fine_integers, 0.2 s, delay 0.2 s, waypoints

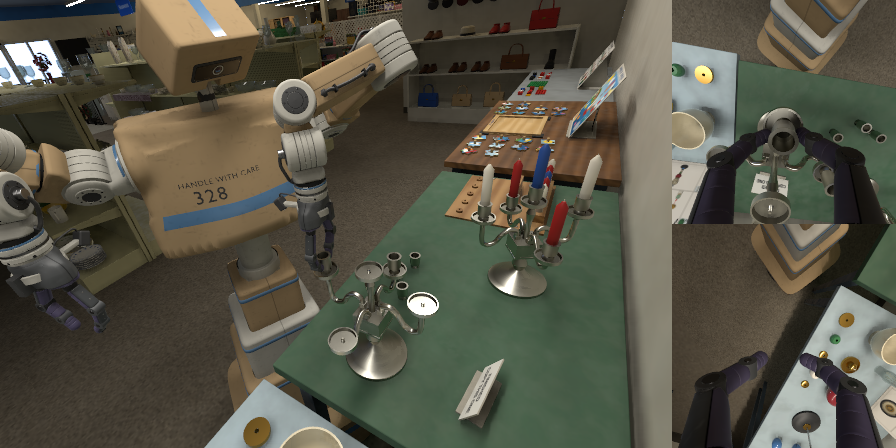R 288 -326 261, 0 0 -100, 62 78 1, 36, tips 0 -27 146, 0 26 146. L 327 97 227, 0 0 -100, -65 76 0, 25, tips 0 20 146, 0 -21 146. Base. Camera 833 -77 637, -78 33 -53, 45 88 -12
28811,-32630,26121,10375,29627,77,3625,0,-2686,14567,0,2599,14618,32693,9700,22661,-10903,29438,33,2472,0,2031,14600,0,-2101,14645,0,0,0

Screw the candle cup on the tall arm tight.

28794,-32681,26109,10411,29637,31,3624,0,-2684,14565,0,2652,14613,32652,9749,22716,-5911,30925,43,967,0,1104,14240,0,-618,14101,1,-5,-5
